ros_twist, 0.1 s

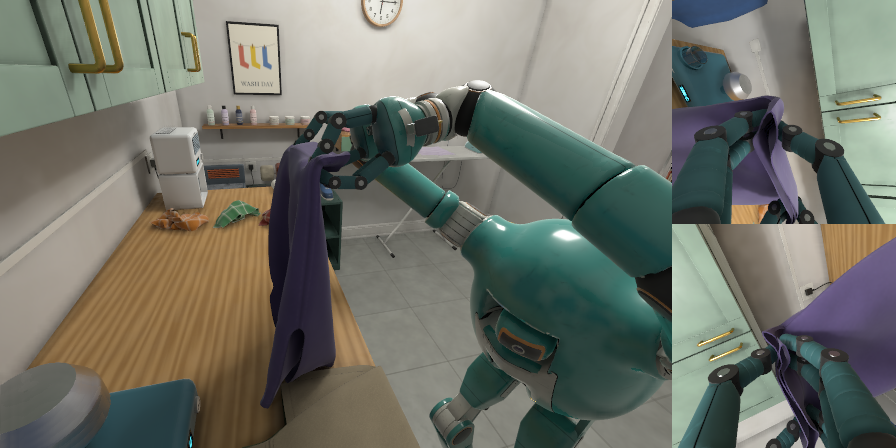R 542 -217 1319, 96 -15 -23, -17 33 -93, 0, tips 0 -11 145, 12 3 147, -12 4 146. L 574 -99 1340, 96 -13 -23, 17 -33 93, 0, tips 0 -6 141, 12 -22 146, -12 -21 145. Base. Camera 728 252 1433, -42 -79 -44, -89 45 3

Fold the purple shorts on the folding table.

right_twist: {linear: {x: 0.000, y: 0.000, z: 0.000}, angular: {x: 0.00, y: 0.00, z: 0.00}}
right_gripper: {position: 0.000}
right_thumb: {thumb_x: 0.000, thumb_y: 0.000, thumb_z: 0.000}
right_index: {index_x: 0.000, index_y: 0.000, index_z: 0.000}
right_middle: {middle_x: 0.000, middle_y: 0.000, middle_z: 0.000}
left_twist: {linear: {x: 0.000, y: 0.000, z: 0.000}, angular: {x: 0.00, y: 0.00, z: 0.00}}
left_gripper: {position: 0.000}
left_thumb: {thumb_x: 0.000, thumb_y: 0.000, thumb_z: 0.000}
left_index: {index_x: 0.000, index_y: 0.000, index_z: 0.000}
left_middle: {middle_x: 0.000, middle_y: 0.000, middle_z: 0.000}
cmd_vel: {linear: {x: 0.000, y: 0.000}, angular: {z: 0.00}}
